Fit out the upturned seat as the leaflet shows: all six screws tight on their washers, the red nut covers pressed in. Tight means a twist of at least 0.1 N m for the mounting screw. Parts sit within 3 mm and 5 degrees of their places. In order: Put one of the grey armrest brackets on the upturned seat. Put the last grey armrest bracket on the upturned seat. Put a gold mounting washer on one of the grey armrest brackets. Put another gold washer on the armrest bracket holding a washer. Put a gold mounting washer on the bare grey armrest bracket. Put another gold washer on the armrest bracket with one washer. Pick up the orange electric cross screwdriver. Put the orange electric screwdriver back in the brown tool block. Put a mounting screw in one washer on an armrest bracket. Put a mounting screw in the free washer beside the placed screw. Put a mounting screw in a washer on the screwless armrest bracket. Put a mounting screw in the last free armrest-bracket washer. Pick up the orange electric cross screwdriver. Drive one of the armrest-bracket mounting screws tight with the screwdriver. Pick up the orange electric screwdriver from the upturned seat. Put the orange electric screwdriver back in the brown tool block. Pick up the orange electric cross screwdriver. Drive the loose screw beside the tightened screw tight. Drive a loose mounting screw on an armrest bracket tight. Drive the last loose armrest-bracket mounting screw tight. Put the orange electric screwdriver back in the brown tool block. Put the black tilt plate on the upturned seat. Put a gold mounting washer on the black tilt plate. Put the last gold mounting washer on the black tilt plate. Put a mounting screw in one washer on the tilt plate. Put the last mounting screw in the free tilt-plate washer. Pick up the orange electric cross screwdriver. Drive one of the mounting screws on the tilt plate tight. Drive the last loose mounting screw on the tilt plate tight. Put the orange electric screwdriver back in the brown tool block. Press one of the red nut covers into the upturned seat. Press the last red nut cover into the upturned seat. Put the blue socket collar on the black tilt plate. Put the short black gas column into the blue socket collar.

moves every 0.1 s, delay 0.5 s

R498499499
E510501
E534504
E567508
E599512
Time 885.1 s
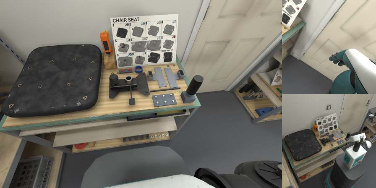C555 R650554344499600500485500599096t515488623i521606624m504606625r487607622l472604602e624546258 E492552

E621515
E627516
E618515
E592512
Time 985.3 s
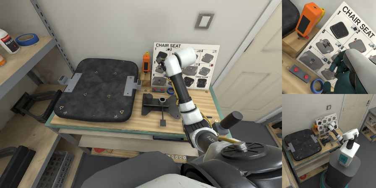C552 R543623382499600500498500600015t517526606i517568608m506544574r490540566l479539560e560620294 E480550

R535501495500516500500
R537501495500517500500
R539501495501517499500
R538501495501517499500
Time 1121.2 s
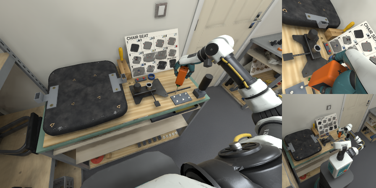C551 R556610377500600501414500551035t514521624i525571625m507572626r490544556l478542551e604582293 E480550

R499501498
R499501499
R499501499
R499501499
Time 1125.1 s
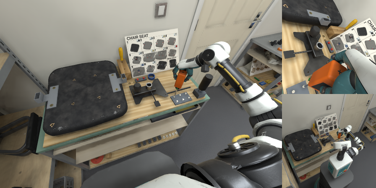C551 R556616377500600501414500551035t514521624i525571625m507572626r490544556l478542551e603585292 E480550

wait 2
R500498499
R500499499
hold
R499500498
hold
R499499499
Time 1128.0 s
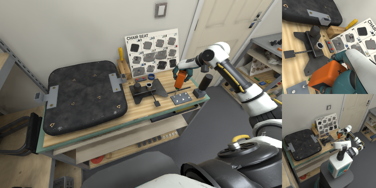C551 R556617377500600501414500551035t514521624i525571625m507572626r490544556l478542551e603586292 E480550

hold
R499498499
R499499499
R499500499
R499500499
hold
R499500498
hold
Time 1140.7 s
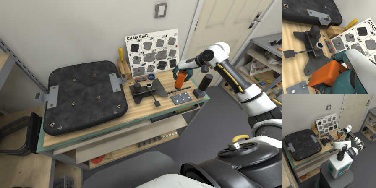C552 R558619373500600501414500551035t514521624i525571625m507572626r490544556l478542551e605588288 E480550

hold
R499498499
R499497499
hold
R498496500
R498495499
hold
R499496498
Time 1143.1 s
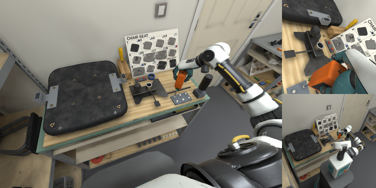C551 R556617377500600502414500551035t514521624i525571625m507572626r490544556l478542551e604585292 E480550

R499499499
hold
hold
R499498500
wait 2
R499497499
hold
R499496499
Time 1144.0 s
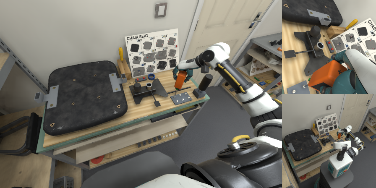C552 R558619372500600502414500551035t514521624i525571625m507572626r490544556l478542551e606587287 E480550

hold
R498496499
hold
hold
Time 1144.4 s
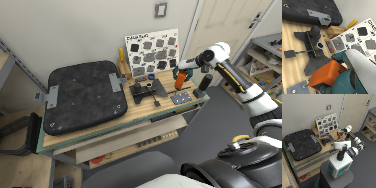C551 R556617377500600501414500551035t514521624i525571625m507572626r490544556l478542551e604585292 E480550

R498497499
hold
hold
hold
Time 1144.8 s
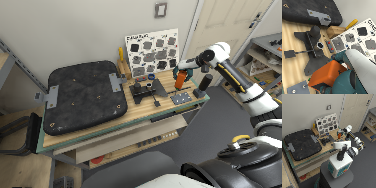C551 R556617377500600501414500551036t514521624i525571625m507572626r490544556l478542551e604585292 E480550

hold
R499498498
R499499498
R500499498
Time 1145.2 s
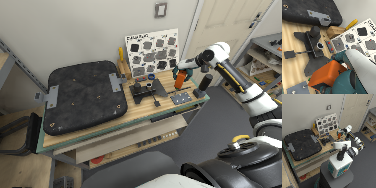C551 R556617377500600501414500551036t514521624i525571625m507572626r490544556l478542551e603585292 E480550

R500499499
R499500499
hold
R499499499
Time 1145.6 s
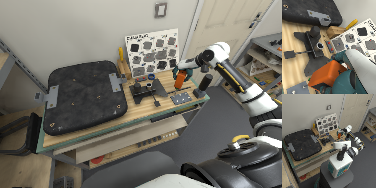C551 R556617377500600501414500551036t514521624i525571625m507572626r490544556l478542551e604585292 E480550

hold
hold
hold
hold
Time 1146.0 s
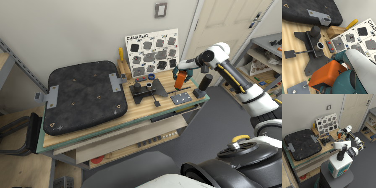C552 R558619372500600502414500551035t514521624i525571625m507572626r490544556l478542551e606587287 E480550

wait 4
R499497500
hold
hold
R499498499
hold
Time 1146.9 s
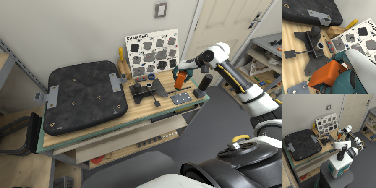C552 R558619372500600502414500551035t514521624i525571625m507572626r490544556l478542551e606587287 E480550

hold
R499499499
R499500499
hold
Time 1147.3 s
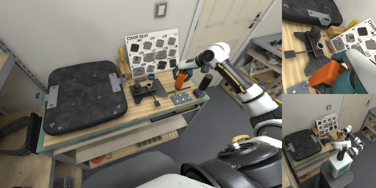C551 R556617377500600501414500551035t514521624i525571625m507572626r490544556l478542551e604585292 E480550

R499500499
R499501499
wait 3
R499500500
hold
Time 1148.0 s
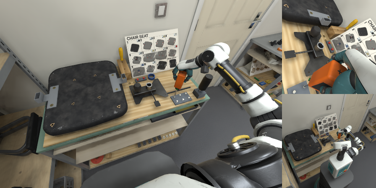C552 R558619372500600502414500551035t514521624i525571625m507572626r490544556l478542551e606587287 E480550

hold
hold
R499501499
hold
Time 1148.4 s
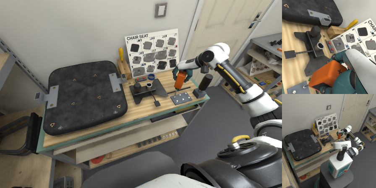C552 R558619372500600502414500551035t514521624i525571625m507572626r490544556l478542551e606587287 E480550

hold
R500500500
hold
hold
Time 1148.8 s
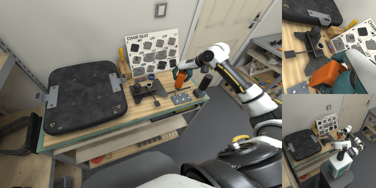C552 R558619372500600502414500551035t514521624i525571625m507572626r490544556l478542551e605588287 E480550

hold
R499500499
R499499499
R499498499
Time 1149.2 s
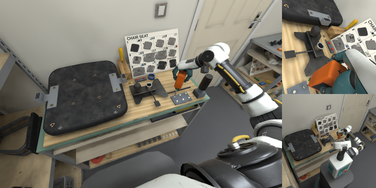C552 R558619372500600502414500551035t514521624i525571625m507572626r490544556l478542551e606587287 E480550

hold
hold
R498497499
hold
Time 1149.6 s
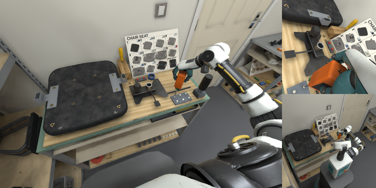C552 R558619372500600502414500551035t514521624i525571625m507572626r490544556l478542551e606587287 E480550

hold
R499498500
hold
R499497499
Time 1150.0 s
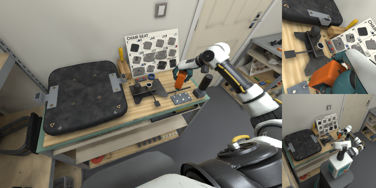C551 R556617377500600501414500551035t514521624i525571625m507572626r490544556l478542551e604585292 E480550

hold
R499498499
hold
hold
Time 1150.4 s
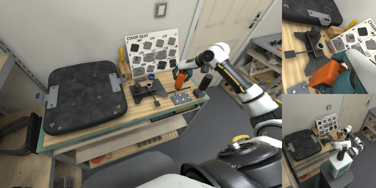C551 R556617377500600501414500551035t514521624i525571625m507572626r490544556l478542551e604585292 E480550

hold
hold
hold
hold
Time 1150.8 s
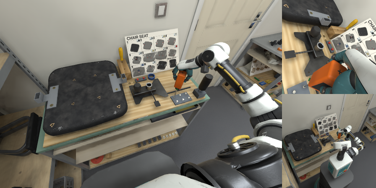C551 R556617377500600501414500551035t514521624i525571625m507572626r490544556l478542551e604585292 E480550

hold
hold
hold
R499497499
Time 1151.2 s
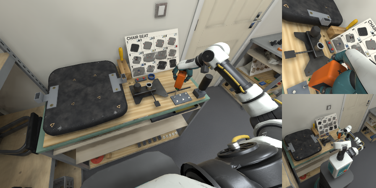C551 R556617377500600501414500551035t514521624i525571625m507572626r490544556l478542551e604585292 E480550

hold
hold
hold
hold
hold
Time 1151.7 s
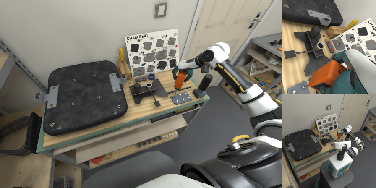C551 R556617377500600501414500551035t514521624i525571625m507572626r490544556l478542551e604585292 E480550

hold
hold
hold
R499498499
